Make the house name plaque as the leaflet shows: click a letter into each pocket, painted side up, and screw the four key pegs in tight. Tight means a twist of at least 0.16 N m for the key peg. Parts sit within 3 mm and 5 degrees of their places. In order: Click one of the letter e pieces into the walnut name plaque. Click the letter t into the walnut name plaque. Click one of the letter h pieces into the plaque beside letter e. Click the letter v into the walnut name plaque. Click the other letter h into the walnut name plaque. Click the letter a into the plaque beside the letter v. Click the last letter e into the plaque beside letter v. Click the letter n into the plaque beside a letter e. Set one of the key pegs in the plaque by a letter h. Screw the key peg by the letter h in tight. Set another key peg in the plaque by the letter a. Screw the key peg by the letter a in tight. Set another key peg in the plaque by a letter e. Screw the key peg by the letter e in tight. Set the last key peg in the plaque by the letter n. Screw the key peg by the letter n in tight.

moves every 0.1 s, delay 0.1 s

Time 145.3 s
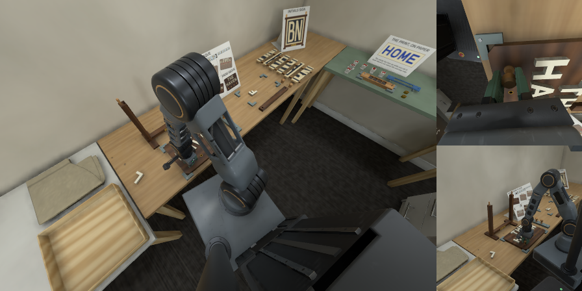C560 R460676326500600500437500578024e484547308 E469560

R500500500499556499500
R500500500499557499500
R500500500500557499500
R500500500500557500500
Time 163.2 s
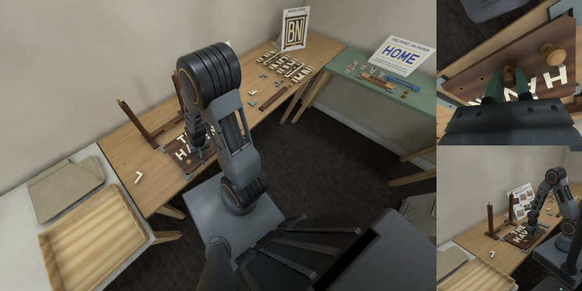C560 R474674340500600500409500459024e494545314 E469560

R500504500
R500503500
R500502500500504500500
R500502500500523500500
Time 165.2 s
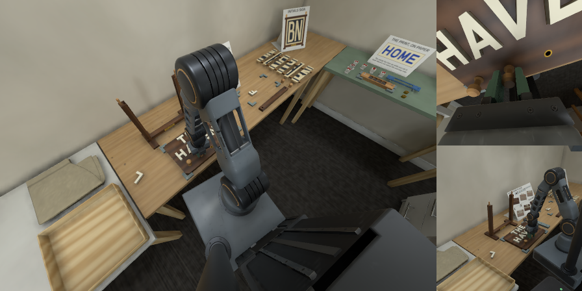C560 R474675340500600500595500531024e493547316 E469560

R500503500500557500500
R500503500500557500500
R500503500500557500500
R500503500500557500500
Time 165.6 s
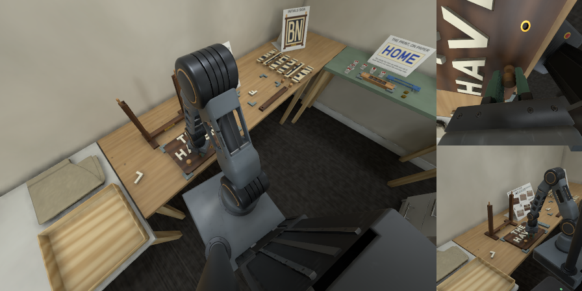C560 R474675340500600500587500450024e493547316 E469560

R500503500500557500500
R500503500500557500500
R500503500500558500500
R500503500500557500500
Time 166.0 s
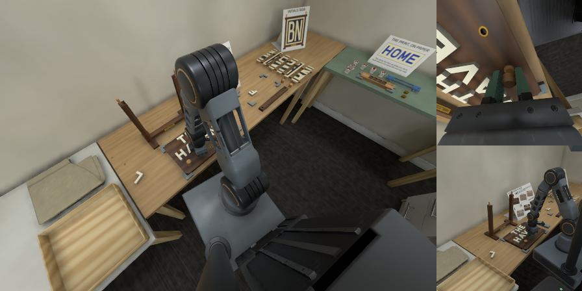C560 R474675340500600500520500402024e493547316 E469560

R500503500500557500500
R500503500500557500500
R500503500500553500500
R500503500500534500500
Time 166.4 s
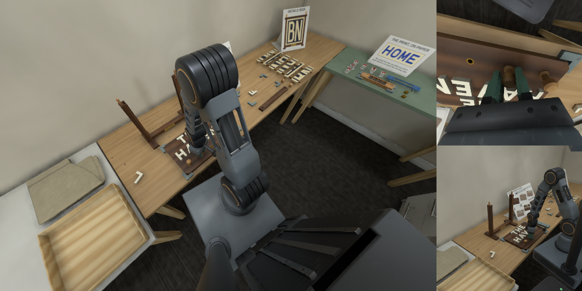C560 R474675340500600500443500418024e493547316 E469560

R500503500500514500500
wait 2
R500503500500500500515
R500503500500500500507
hold
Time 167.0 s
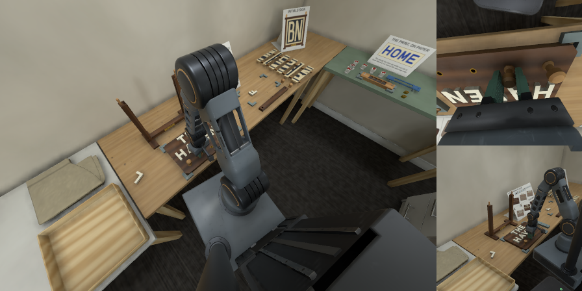C560 R474675340500600500434500425024e493547316 E469560

hold
hold
hold
R500499500500496500500
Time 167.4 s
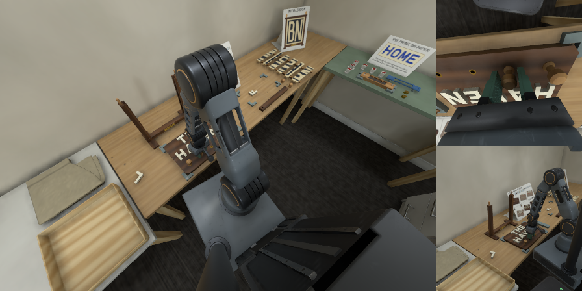C560 R474676340500600500434500425031e492547316 E469560

R500499500500478500500
R500500500500459500500
R501500500500449500500
R500500500500448500500
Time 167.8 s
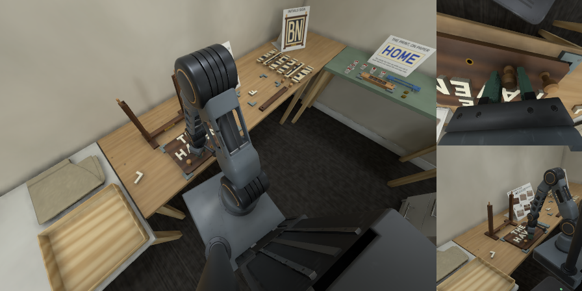C560 R474676340500600500479500402031e493547316 E469560

R500500500500448500500
R500500500500447500500
R500500500500447500500
R500500500500447500500
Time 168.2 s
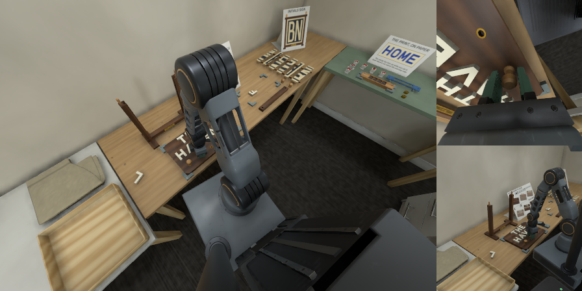C560 R474676340500600500545500411031e493547316 E469560

R500500500500447500500
R500500500500448500500
R500500500500447500500
R500500500500447500500
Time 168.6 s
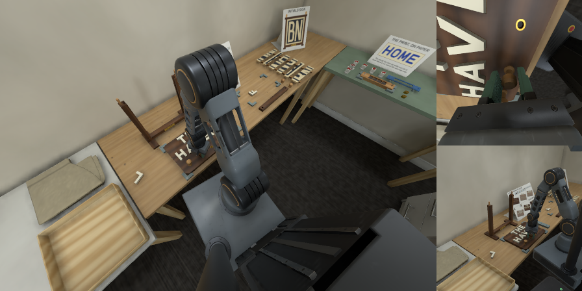C560 R474676340500600500598500478031e493547316 E469560

R500500500500448500500
R500500500500448500500
R500499500500447500500
R500499500500447500500
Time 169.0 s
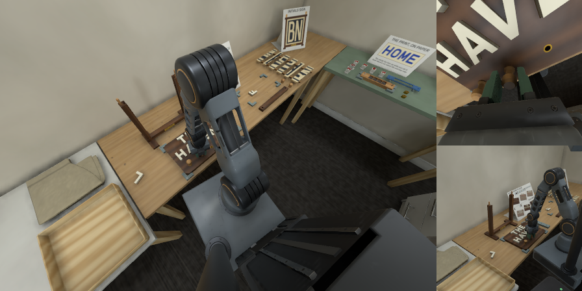C560 R474676340500600500585500553031e493547316 E469560

R501500500500447500500
R501500500500448500500
R500500500500447500500
R500500500500447500500
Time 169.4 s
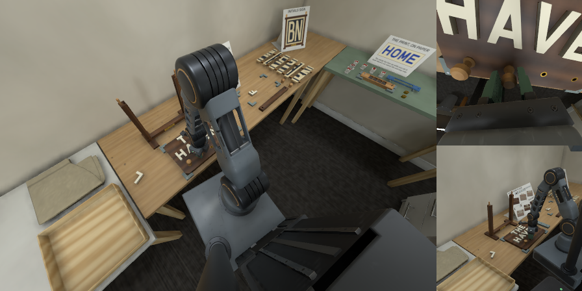C560 R474676340500600500523500597031e493547316 E469560

R500500500500447500500
R500500500501448500500
R500500500501448500500
R500500500500447500500
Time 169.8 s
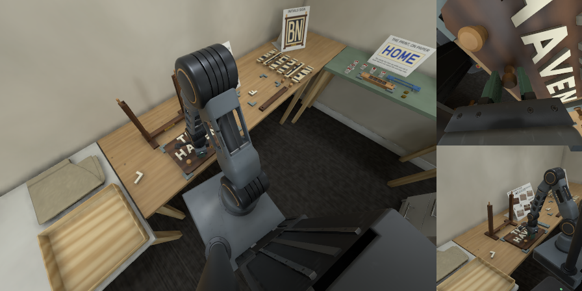C560 R474676340500600501448499585031e493547316 E469560

R500500500500447500500
R500500500500447500500
R500500500500447500500
R500500501500448500500
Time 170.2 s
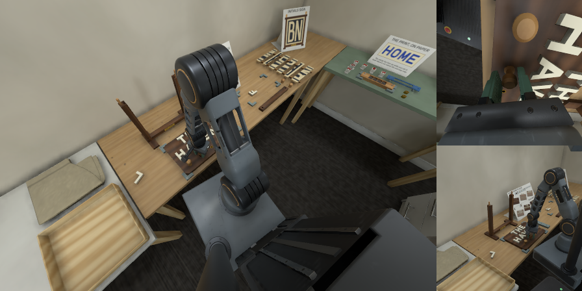C560 R474676340500600500405500532031e493547316 E469560

R500500500500448500500
R500499500500451500500
R500499500500469500500
R500500500501488500500
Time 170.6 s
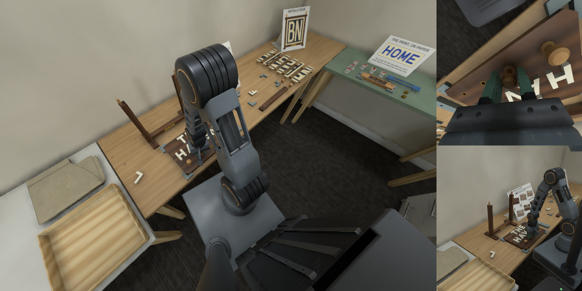C560 R474676340500600500409500459031e493547316 E469560

hold
R500500500500501500469
hold
hold
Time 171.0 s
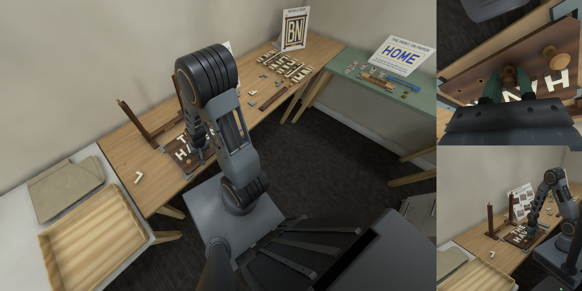C560 R474676340500600501409500458031e493547316 E469560

hold
hold
hold
R500500500500503500500
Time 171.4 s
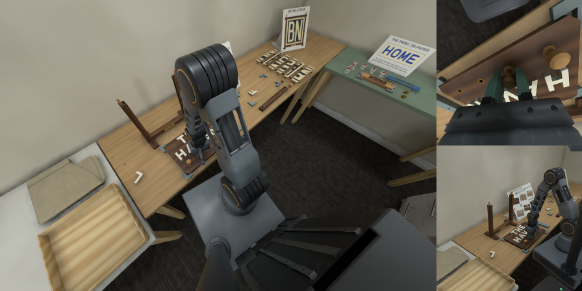C560 R474676340500600501409500458024e493547316 E469560

R500500500500523500500
R500500500500544500500
R500500500500554500500
R500500500500556500500
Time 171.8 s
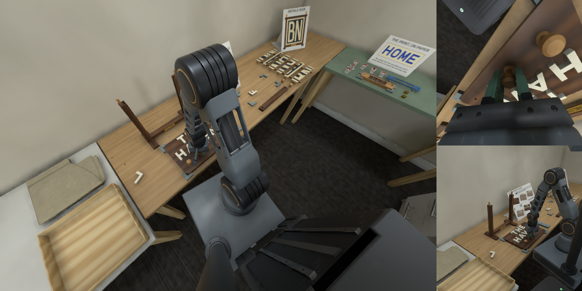C560 R474676340500600501400500500024e493547316 E469560

R500500500500557500500
R500500500500557500500
R500500500500556500500
R500500500500556501500
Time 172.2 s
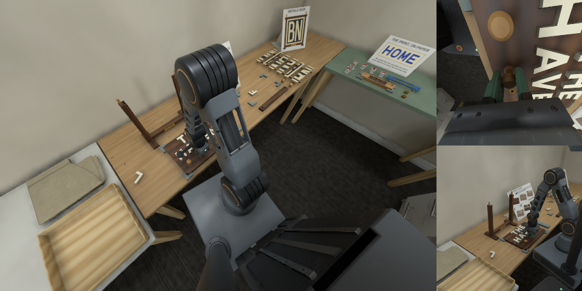C560 R474676340500600500441500581024e493547316 E469560

R500500500500556500500
R500500500500557500500
R500500500500557500500
R500500500500556500500
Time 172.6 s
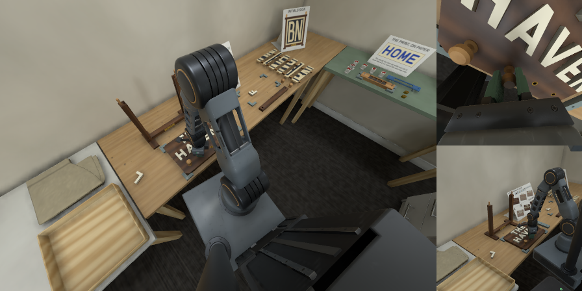C560 R474676340500600500521500598024e493547316 E469560

R500500500500556500500
R500500500500556500500
R500500500500557500500
R500500500500557500500
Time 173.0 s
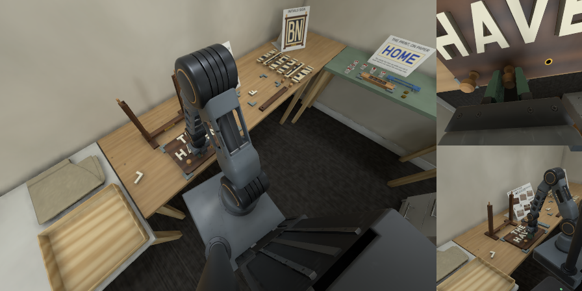C560 R474676340500600500587500550024e493547316 E469560

R500500500500556500500
R500500500500556500500
R500500500500557500500
R500500500500557500500
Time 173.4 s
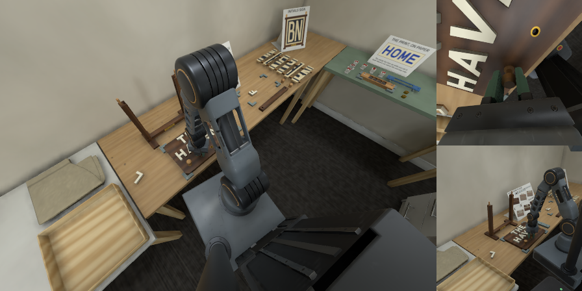C560 R474676340500600500598500479024e493547316 E469560

R500500500500556500500
R500500500500556500500
R500500500500556500500
R500500500500557500500
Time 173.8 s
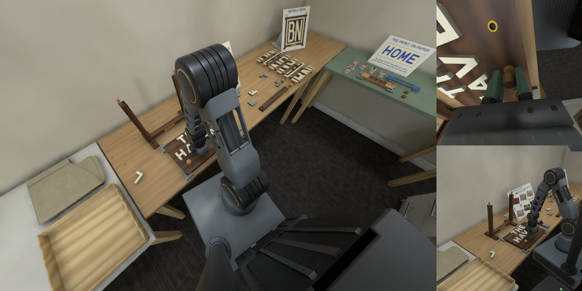C560 R474676340500600500541500409024e493547316 E469560

R500500500500557500500
R500500500500557500500
R500500500500556500500
R500500500500553500515
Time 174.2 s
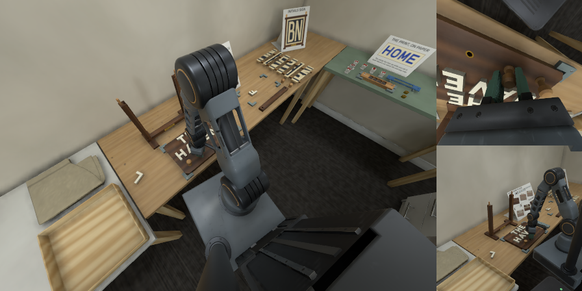C560 R474676340500600500460500409024e493547316 E469560

R500500500500533500507
R500500500500512500500
hold
hold
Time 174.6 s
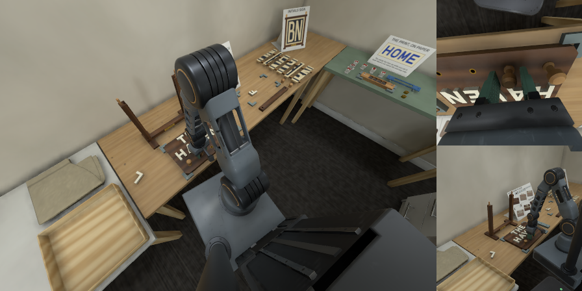C560 R474676340500600501434500425039e493547316 E469560

hold
hold
hold
R500500500500478500500
R500500500500457500500
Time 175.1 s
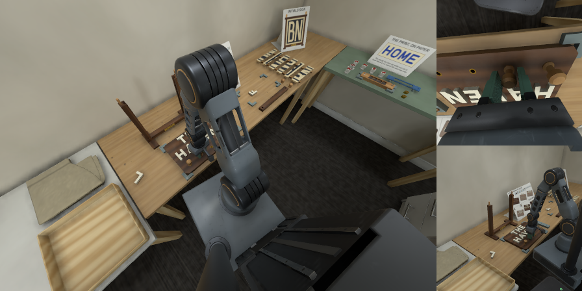C560 R474676340500600501444500417031e493547316 E469560

R500500500500448500500
R500500500500448500500
R500500500500447500500
R500500500500447500500
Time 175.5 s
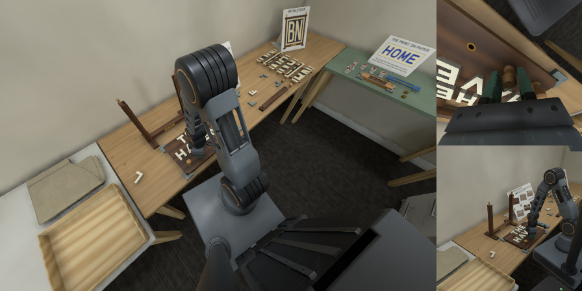C560 R474676340500600501518501402031e493547316 E469560

R500500500500447500500
R501500500500447500500
R501500500500448500500
R500500500500448500500
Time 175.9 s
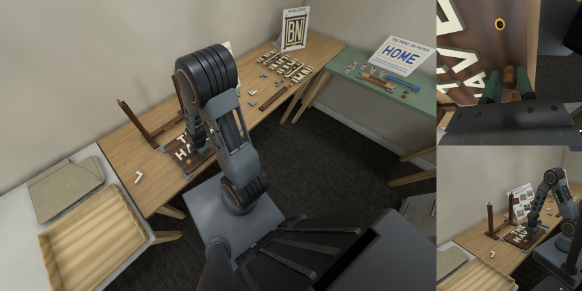C560 R474676340499600500582501443031e493547316 E469560

R500500500500448500500
R500500500500447500500
R500500500500447500500
R500500500500447500500
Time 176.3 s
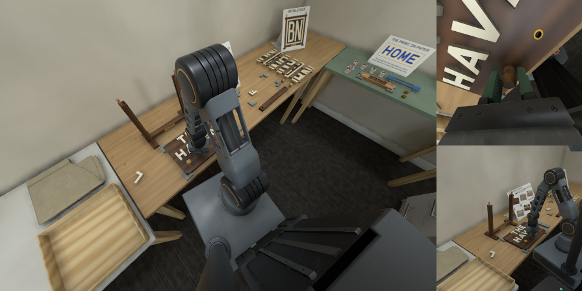C560 R474676340499600500598501518031e493547316 E469560

R500500500500447500500
R500500500500448500500
R500500500500448500500
R500500500500447500500
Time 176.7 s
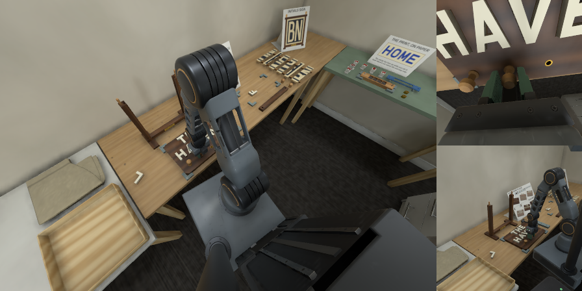C560 R474676340499600500565500576031e493547316 E469560

R500500500500447500500
R500500500501448500500
R500500500501447500500
R500500500500447500500
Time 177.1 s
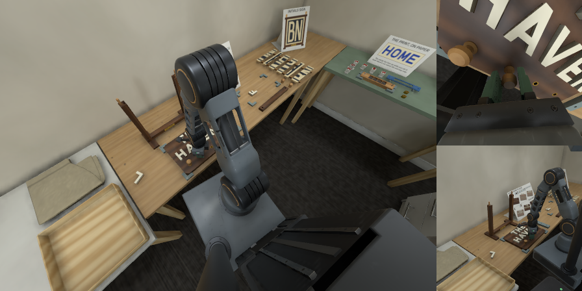C560 R474676340500600500493500600031e493547316 E469560

R500500500500448500500
R500500500500448500500
R500500500500448500500
R500500501500447500500
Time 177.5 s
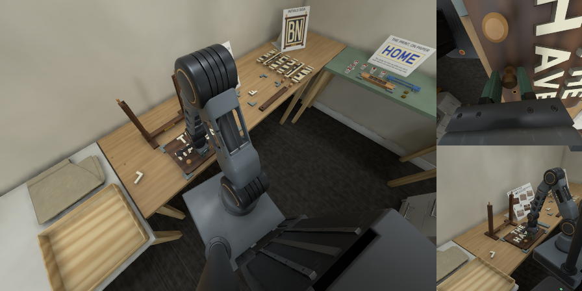C560 R474676340500600500419500558031e493547316 E469560

R500500500500447500500
R500500500500448500500
R500500500501447500500
R500499500501451500500
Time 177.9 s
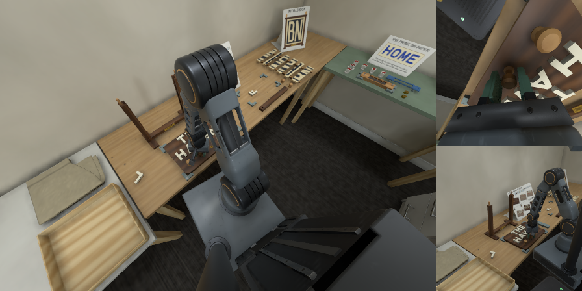C560 R474676340500600501401500483031e492547316 E469560

R500499500500469500500
hold
hold
R500500500500500500469
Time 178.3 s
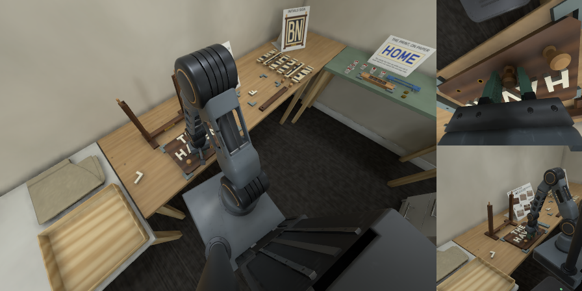C560 R474676340500600501410500457031e493547316 E469560

hold
hold
hold
hold
hold
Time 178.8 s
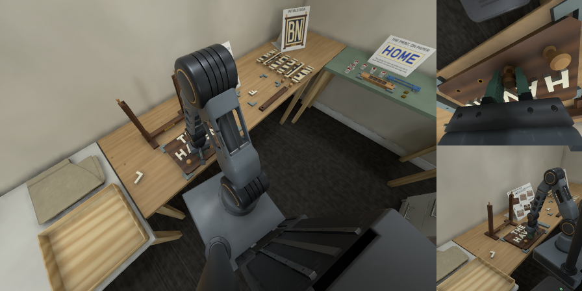C560 R474676340500600501410500457024e493547316 E469560

R500500500500504500500
R500500500500524500500
R500500500500544500500
R500500500500554500500
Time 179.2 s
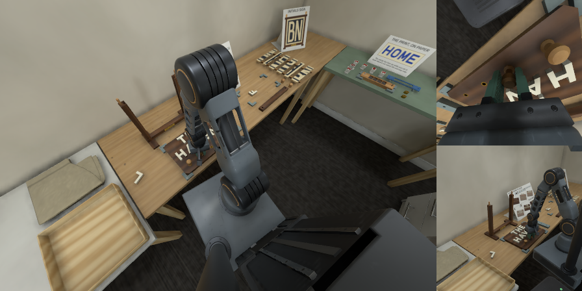C560 R474676340500600501401500489024e493547316 E469560

R500500500500556500500
R500500500500556500500
R500500500500556500500
R500500500500557500500
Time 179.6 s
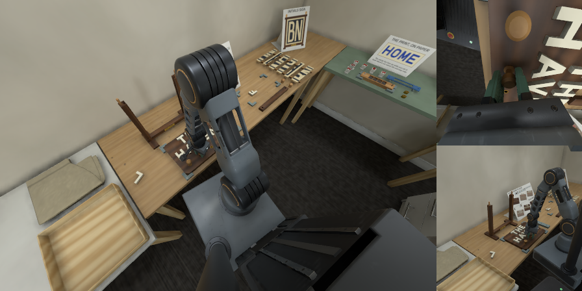C560 R474676340500600501425500566024e493547316 E469560

R500500500500557500500
R500500500500557500500
R500500500500556500500
R500500500500556500500
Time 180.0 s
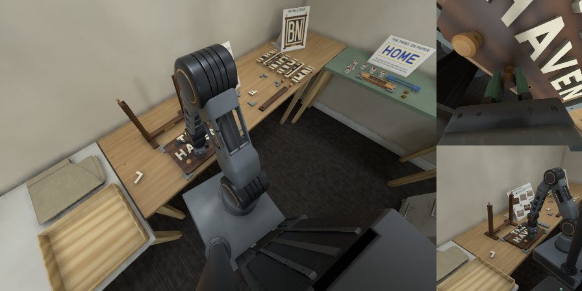C560 R474676340500600500500500600024e492547316 E469560

R500500500500556500500
R500500500500556500500
R500500500500557500500
R500501500500557500500
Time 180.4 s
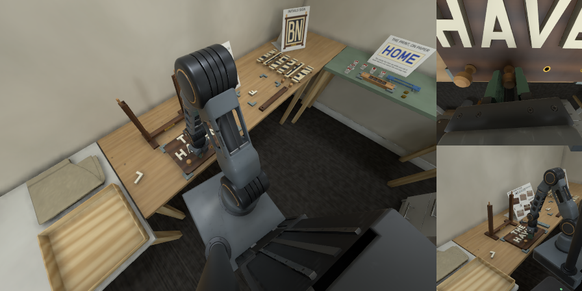C560 R474676340500600500566500575024e493547316 E469560

R500501500500556500500
R500501500500556500500
R500501500500557500500
R500501500500556500500
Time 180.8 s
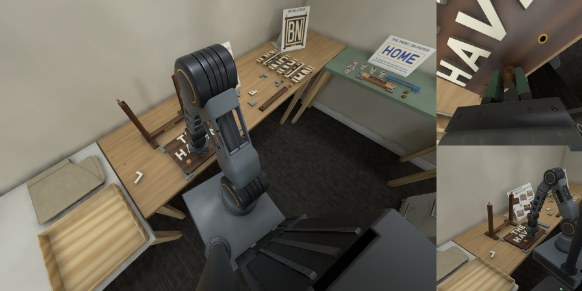C560 R474676340500600500600500500024e492547316 E469560

R500501500500556500500
R500501500500556500500
R500501500500556500500
R500501500500556500500
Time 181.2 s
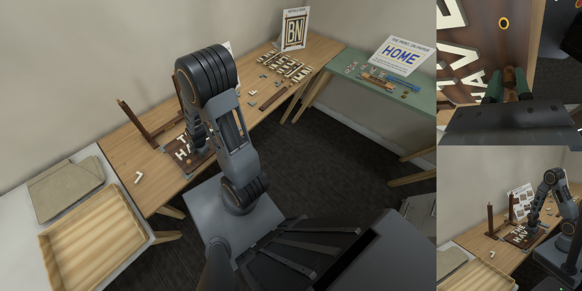C560 R474676340500600500568500426024e492547316 E469560

R500501500500556500500
R501501500500556500500
R501501500500557500500
R501501500500557500500
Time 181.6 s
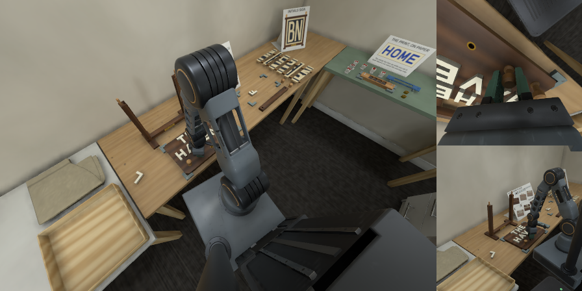C560 R474676340499600500480500402024e493547316 E469560

R501501500500552500514
R500501500500533500507
R500501500500512500500
R500501500500502500500
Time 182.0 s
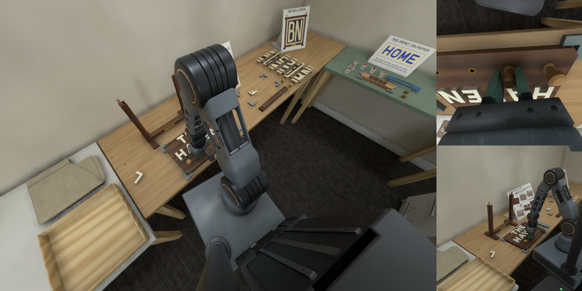C560 R474676340500600501435500424026e492547316 E469560

R500500500
hold
hold
hold
R500500500500477500500
